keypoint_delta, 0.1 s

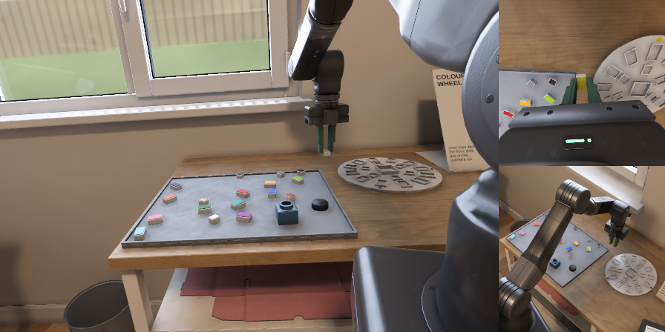R 202 237 807, 0 100 0, 99 0 11, 18. Base. Camera 312, -2 32 95, 100 7 0

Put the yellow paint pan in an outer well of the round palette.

R559500520505501503496501499 B500500500
